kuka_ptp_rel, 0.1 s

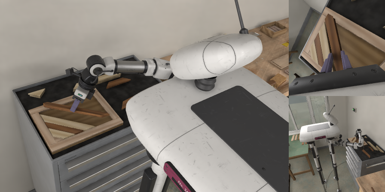R joints 51 92 -78 125 -82 76 28, 647 156 76, 11 37 -92, 73 -66 -18, 26. Torso joints 680. Base. Camera -195 521 978, 56 -49 -67, -57 -81 12

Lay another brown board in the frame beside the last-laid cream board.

PTP_REL {A1 -0.67, A2 0.08, A3 -0.26, A4 -0.03, A5 -0.35, A6 -0.23, A7 0.65}
GRIP(0.3)
